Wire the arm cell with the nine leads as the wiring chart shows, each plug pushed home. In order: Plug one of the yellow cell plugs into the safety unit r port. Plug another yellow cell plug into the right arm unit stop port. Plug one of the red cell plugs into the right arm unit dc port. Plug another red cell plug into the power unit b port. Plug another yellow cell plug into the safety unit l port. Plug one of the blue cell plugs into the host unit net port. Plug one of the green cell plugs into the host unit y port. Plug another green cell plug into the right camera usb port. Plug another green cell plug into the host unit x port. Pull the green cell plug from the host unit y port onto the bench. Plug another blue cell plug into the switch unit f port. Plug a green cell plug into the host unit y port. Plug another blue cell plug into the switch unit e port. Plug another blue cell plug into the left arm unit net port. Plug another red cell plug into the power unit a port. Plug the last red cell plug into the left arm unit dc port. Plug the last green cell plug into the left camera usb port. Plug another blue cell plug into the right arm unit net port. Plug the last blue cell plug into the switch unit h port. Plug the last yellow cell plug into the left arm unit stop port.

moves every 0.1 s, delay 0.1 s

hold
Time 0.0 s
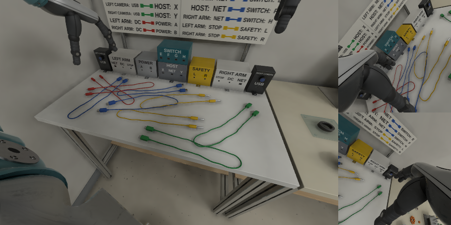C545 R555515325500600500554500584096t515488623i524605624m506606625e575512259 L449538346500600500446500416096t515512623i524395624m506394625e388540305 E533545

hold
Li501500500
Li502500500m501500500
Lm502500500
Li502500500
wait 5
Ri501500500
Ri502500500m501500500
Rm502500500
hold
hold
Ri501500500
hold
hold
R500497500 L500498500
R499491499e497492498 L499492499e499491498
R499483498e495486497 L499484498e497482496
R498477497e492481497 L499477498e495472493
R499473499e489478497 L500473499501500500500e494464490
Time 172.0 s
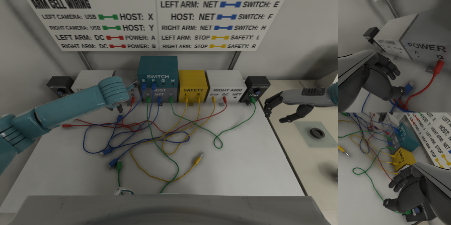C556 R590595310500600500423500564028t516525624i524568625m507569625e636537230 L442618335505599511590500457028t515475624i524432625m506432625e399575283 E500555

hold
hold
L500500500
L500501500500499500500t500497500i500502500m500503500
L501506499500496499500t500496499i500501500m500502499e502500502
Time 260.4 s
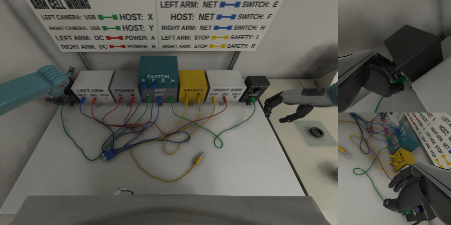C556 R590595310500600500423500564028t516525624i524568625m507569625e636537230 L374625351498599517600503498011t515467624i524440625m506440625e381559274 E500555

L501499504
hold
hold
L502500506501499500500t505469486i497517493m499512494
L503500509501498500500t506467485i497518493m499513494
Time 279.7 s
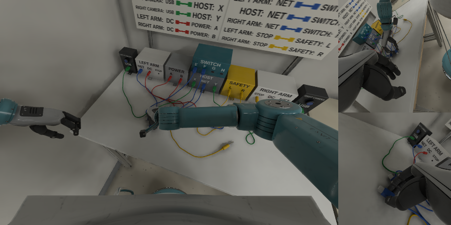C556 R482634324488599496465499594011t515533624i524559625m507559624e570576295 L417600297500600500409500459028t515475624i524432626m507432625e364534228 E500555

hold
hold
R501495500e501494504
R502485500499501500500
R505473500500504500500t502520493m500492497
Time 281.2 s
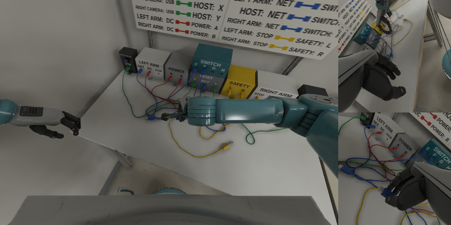C556 R515615323487599502515500599011t515533624i524559625m506559625e591569292 L417600297500600500409500459028t515475624i524432626m507432625e364534228 E500555

R547500500499523499500e522500486
R547500499500523499500e522500485
R546501499500523499500e521499485
R546501498500524500500e520498485
R546500498500524499500t502520493i498490496m500491496
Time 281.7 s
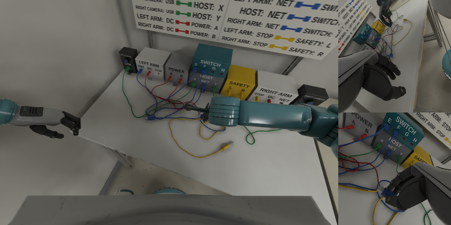C556 R541615323490599507554500584011t515533624i524559625m506559625e604569284 L417600297500600500409500459028t515475624i524432626m507432625e364534228 E500555

R546500499500524499500t502516495i498492497m500493497
R545500500500524500500t502518493i498491496m499492496
R546500499499524500500t502516495i498492497m499493497
R547500499499524499500e517492485
R546500498500523499500e516490486
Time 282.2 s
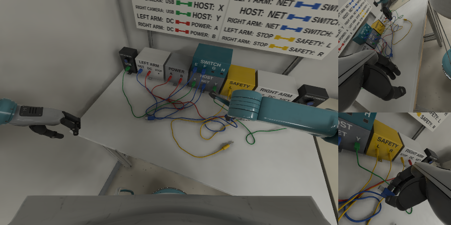C556 R566615322493599510585500552011t515533624i524559625m506559625e614568275 L417600297500600500409500459028t515475624i524432626m507432625e364533228 E500555

R547499499500523499500
R547499499500522499500
R547500500500521500500
R547500499500520500500
R547500499500520499500
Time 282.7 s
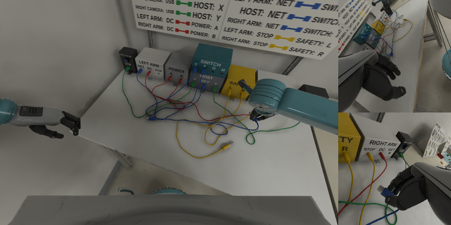C556 R591615321498599512599500513011t515533624i524559625m506559625e622563266 L417600297500600500409500459028t515475624i524432626m507432625e364533228 E500555

R547500499500519499500
R546501500500517500500e509488489
R545503503500516500500
R543507507500515499500t502519493i499490496m500492496
R535514511500512499500t502521492i498489496m499491495
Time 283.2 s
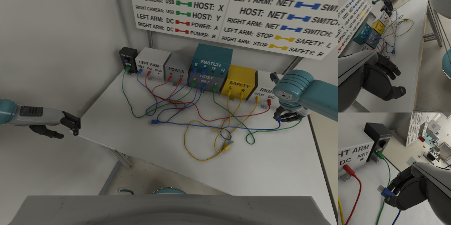C556 R616616322502599511598500479011t515533624i524559625m506559625e627558260 L417600297500600500409500459028t515475624i524432626m507432625e364534228 E500555

R525517515501508500500t502524491i498488496m499490495
R516516515501504500500
R508513512500501499500
R503508506
R501503502t502520492i498490496m500491496
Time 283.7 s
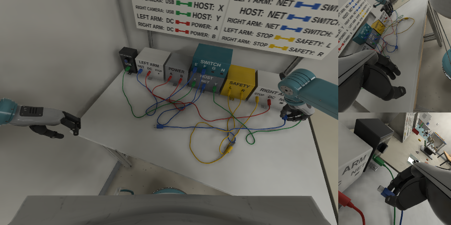C556 R628624328504599510594500466011t515533624i524559625m506559624e624561264 L417600297500600500409500459028t515475624i524432626m507432625e364534228 E500555

Rt502518494i498491497m500493497
Rt501516495i498492497
hold
hold
hold
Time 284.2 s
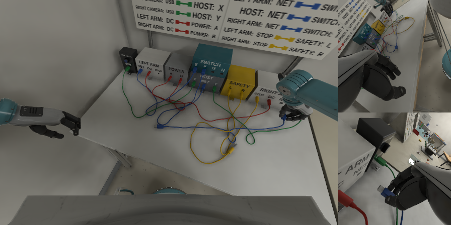C556 R629624329504599511594499466011t515533624i523559625m506559624e624562264 L417600297500600500409500459028t515475624i524432626m507432625e364534228 E500555

hold
hold
R503500510
R507500519
R508500523
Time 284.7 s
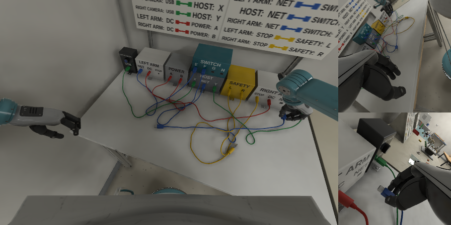C556 R630624331504599511594499466011t515533624i523559625m506559624e622563267 L417600297500600500409500459028t515475624i524432626m507432625e364534228 E500555

R507499522t501519493i499491497
R506499517t502522492i499489496m500492496
R505500512t502524491i498488496m499490496
R503500506t502521492i498490496m499492496
Rt501516494i499492497m499494497
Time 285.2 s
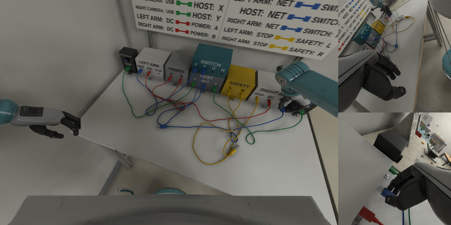C556 R633624340504599510594499466011t515533624i524559625m506559624e618563273 L417600297500600500409500459028t515475624i524432626m507432625e364534228 E500555

hold
R500500500t501516495
hold
hold
hold
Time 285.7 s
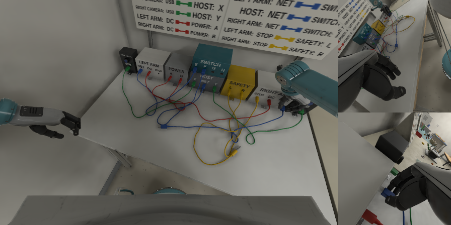C556 R633624340505599511594499466011t515533624i524559625m506559624e618563273 L417600297500600500409500459028t515475624i524432626m507432625e364534228 E500555

R499500500
R499499501
R500499503
R501499505
R501500505
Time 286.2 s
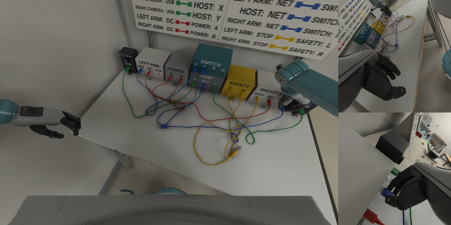C556 R633624341505599511594499466011t515533624i524559625m506559624e617563273 L417600297500600500409500459028t515475624i524432626m507432625e364534228 E500555

R502500506
Rt503519494i498491497m500492497
Rt505521492i498490496m500490496
Rt507523491i497489496m500489495
Rm500488495
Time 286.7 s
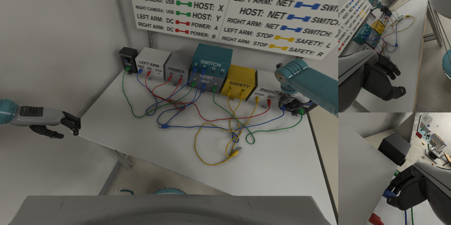C556 R634624343505599510594499466009t511535624i524557625m506560625e616564275 L417600297500600500409500459028t515475624i524432626m507432625e364534228 E500555

Rt508521492i498489496m499488494
hold
hold
R501500504t509526489i497487494m500486493
R502501507501501500500t509530486i496484493m500484492
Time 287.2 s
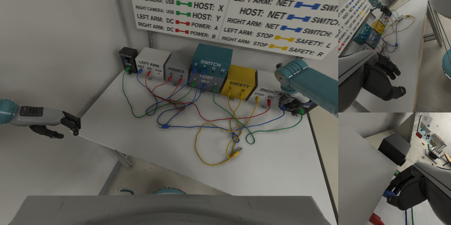C556 R634624343505599510594499466008t512535623i524557625m506559625e616564275 L417600297500600500409500459028t515475624i524432626m507432625e364534228 E500555

R502501509501502500500t510531486m499483492
R501500511m498482491
R501500512501502500500t513531485
R500501513t510531485m499483491
R498501512502501501500
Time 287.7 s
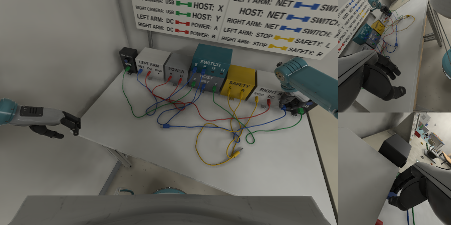C555 R635624345505599509593498463008t507536623i522557625m508561626e613564279 L417600297500600500409500459028t515475624i524432626m507432625e364534229 E500555

R497501511
L500501502
R496500508501499500500
hold
R496501508
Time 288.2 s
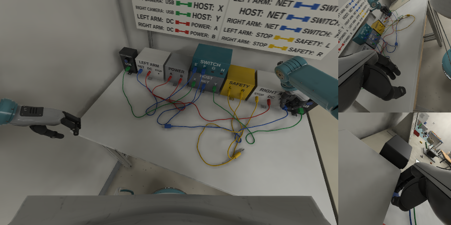C555 R636624345505599509592499461007t503539621i522557625m505564626e613564279 L417600298500600500409500459028t515475624i524432626m507432625e364534229 E500555

hold
hold
hold
hold
hold
hold
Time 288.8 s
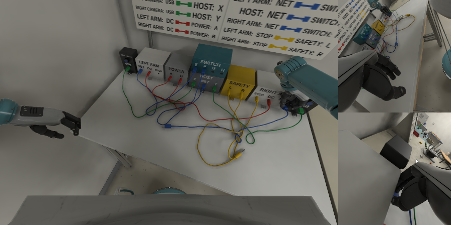C555 R636624345506599509592498462007t503539621i522557625m505564626e613564279 L417600297500600500409500459028t515475624i524432626m507432625e364534229 E500555

hold
hold
hold
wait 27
R496501502
R496501497
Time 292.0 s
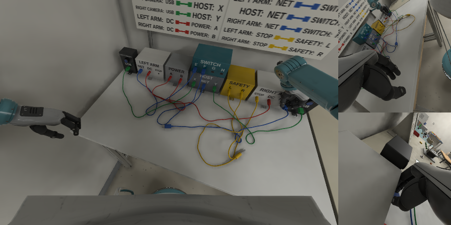C555 R636624346506599510592498462007t503539621i522557625m505564626e612564279 L417600297500600500409500459028t515475624i524432626m507432625e364534229 E500555

R496501494501497501500e510497491
R497500492500496500500
R497500490500497500500t512522492i499487495m501483493
R496500488t511519494i500489496m501485494
R495500487t507519493i500493497m500484493
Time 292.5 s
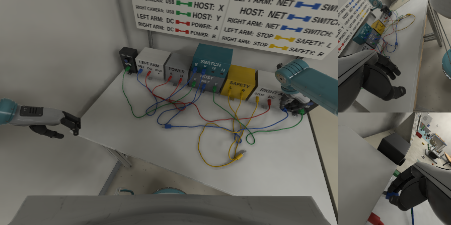C556 R633624341505599511594499466006t508538622i522555624m506563627e617563274 L417600297500600500409500459028t515475624i524432626m507432625e364534228 E500555

R494500487
R496500491
hold
Rt505520493
hold
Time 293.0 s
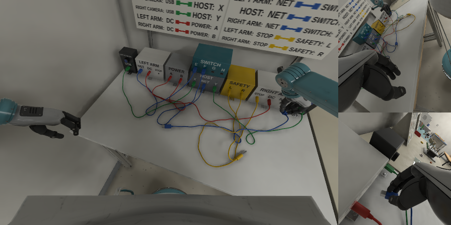C556 R632624337505599511594499466007t509538622i523555624m506563627e620563270 L417600297500600500409500459028t515475624i524432626m507432625e364534228 E500555

R500501500t504519493i499494498m500485493
R501507497t503517493i499495498m500486493
R502514494t503516494i499496499
R503518493t503515495i500497499m498486494
R503519494t503514495m498487494
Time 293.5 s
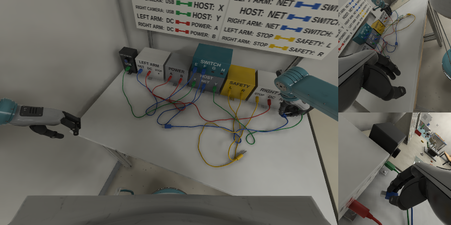C556 R632628335505599511594499466006t508538622i523555624m508563627e620564270 L417600297500600500409500459028t515475624i524432626m507432625e364534228 E500555

R501516497i500498499
R500511499t502511497m500490496
R500507500t501504499i500499500m500497499
Rt501500500i500501500m500501500
Rt501499500i500502501m500502500
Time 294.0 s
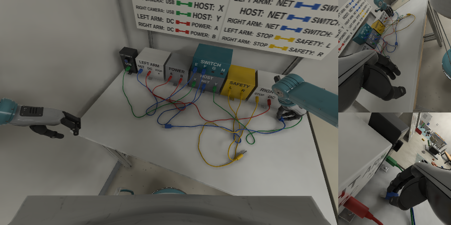C555 R633632334505599511594499466008t506536623i523554624m507563627e620566269 L417600297500600500409500459028t515475624i524432626m507432625e365534229 E500555

Rt501499500i500504501m500502500
Rt501499500i500505501m500503500
Rt502495500i501510501m500505499
Rt506490501i501515502
Rt506492501i501516502m500502499
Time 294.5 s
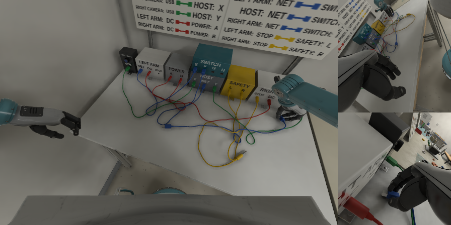C556 R633634334505599511594499466021t509531623i524563624m507569626e619566269 L417600297500600500409500459028t515475624i524432626m507432625e364534228 E500555

Rt505495501i500509501m500500499
R499498500t503498500i500501500
R500496500t502499500i500497500m500499500
R500493500
R500494500
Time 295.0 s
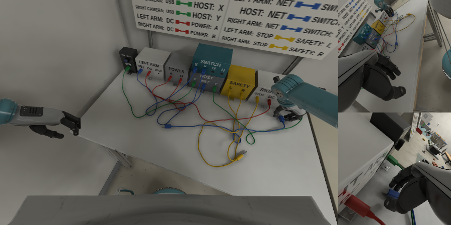C556 R633633334505599511594499466029t514525624i524569625m507569625e619566269 L417600297500600500409500459028t515475624i524432626m507432625e364534228 E500555

L500500500
hold
hold
R501497501497494501500
R499493500494488502500
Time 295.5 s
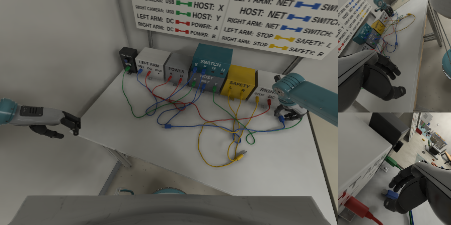C556 R633632334504599510594499467028t515525624i524568625m507568626e620565268 L417600297500600500409500459028t515475624i524432626m507432625e364534228 E500555

R493493497492485502500
R488496495492485502500
R490500496495491502500
R495503498499497501500
R498505500
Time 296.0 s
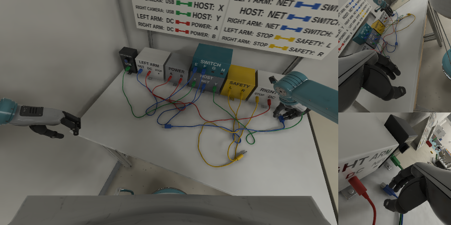C556 R629630332500600500599500488028t515525624i524568625m507568626e622563267 L417600297500600500409500459028t515475624i524432626m507432625e364534228 E500555

R500505500500500500500
R500503500
hold
hold
R496502501e499498503
R493502501
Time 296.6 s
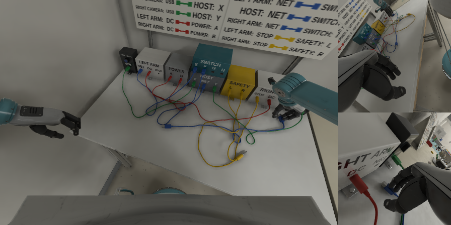C556 R629631332500600500599500488028t515525624i524568625m507568625e621564267 L417600297500600500409500459028t515475624i524432626m507432625e364534228 E500555

R491502501
R491503501
R492503501
R493502500
R494501501
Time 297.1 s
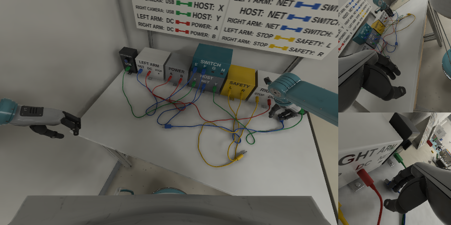C556 R624631333500600500599500488028t515525624i524568625m507568626e620564269 L417600297500600500409500459028t515475624i524432626m507432625e364534228 E500555

R495499501
R497492501
R499487500
R500490499
hold
